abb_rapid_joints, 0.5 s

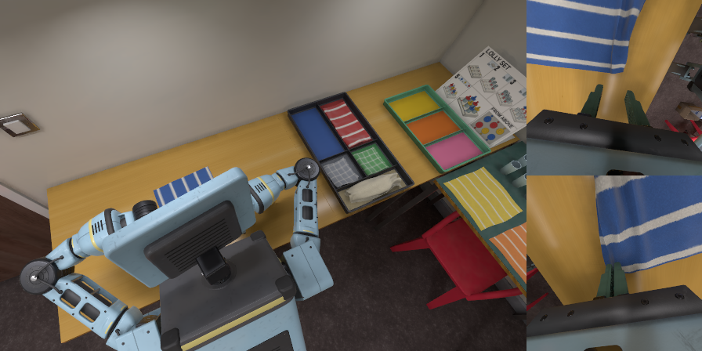R joints 126 35 -88 137 -87 91 12, 336 -111 835, 0 0 -100, 100 0 0, 2. L joints 141 39 -82 125 -65 98 -1, 369 138 952, -7 0 -100, -100 0 7, 40. Torso joints 292. Base. Camera 9 -39 1943, 41 -22 -89, -41 -91 4
T_ROB_R: MoveAbsJ [126.2,34.7,-88.2,137.0,-86.6,90.9,12.4], vmax, fine, tool0;
T_ROB_R: g_MoveTo 2.5;
T_ROB_L: MoveAbsJ [140.7,39.5,-81.6,125.5,-64.8,97.5,-1.1], vmax, fine, tool0;
T_ROB_L: g_MoveTo 40.1;
Set_torso [292.0];
Set_base [0.0,0.0,0.0];

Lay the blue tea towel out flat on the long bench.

T_ROB_R: MoveAbsJ [126.0,34.5,-88.3,137.8,-86.8,90.8,13.3], vmax, fine, tool0;
T_ROB_R: g_MoveTo 17.5;
